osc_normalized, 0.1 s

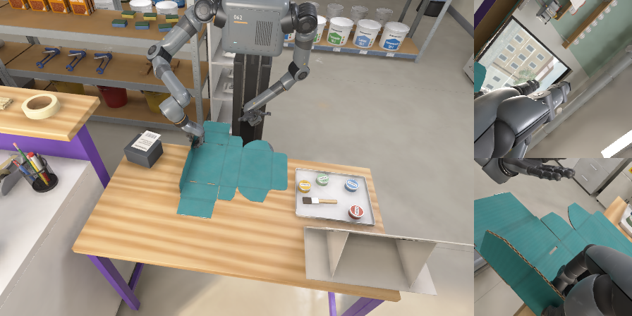R 490 -207 848, 3 -13 -99, -20 97 -13, 0, tips 17 40 122, 24 56 123, 6 53 123, -13 48 118. L 241 21 919, 4 -16 99, -100 7 5, 47, tips 71 -87 86, 34 -146 92, 6 -155 100, -22 -148 93. Base. Camera 1391 76 1752, -68 -6 -73, -13 99 3

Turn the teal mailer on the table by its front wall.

[0.000, 0.000, 0.000, 0.000, 0.000, 0.000, 1.00, 0.000, 0.000, 0.000, 0.000, 0.000, 0.000, 0.000, 0.000, 0.000, 0.000, 0.000, 0.000, 0.000, 0.000, -0.044, 0.000, 0.000, 0.000, 0.02, 0.000, 0.000, 0.000, 0.000, 0.000, 0.000, 0.000, 0.000, 0.000, 0.000, 0.000, 0.000, 0.000, 0.000, 0.000]
